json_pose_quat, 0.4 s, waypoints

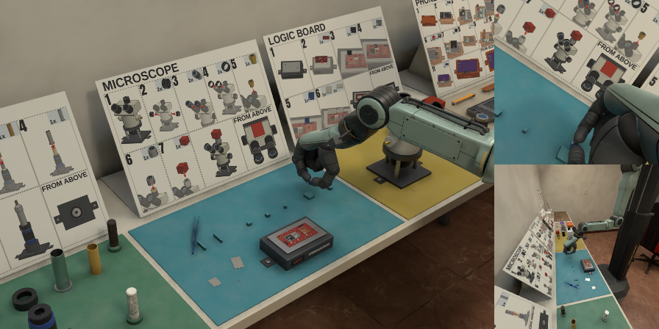R 566 65 35, 1 9 -100, 100 -9 0, 0, tips 22 44 129, 24 69 131, 8 53 85, -13 49 75. Camera -154 936 790, 62 -58 -53, -68 -74 1
{"arm": {"position": [0.566, 0.065, 0.035], "rotation": [0.032, -0.736, -0.675, -0.034], "gripper": 0.000, "thumb": [0.022, 0.044, 0.129], "index": [0.024, 0.069, 0.131], "middle": [0.008, 0.053, 0.085], "ring": [-0.013, 0.049, 0.075]}}

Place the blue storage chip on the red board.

{"arm": {"position": [0.534, 0.109, 0.042], "rotation": [0.043, -0.546, -0.836, -0.028], "thumb": [0.022, 0.045, 0.128], "index": [0.024, 0.067, 0.130], "middle": [0.008, 0.052, 0.085]}}
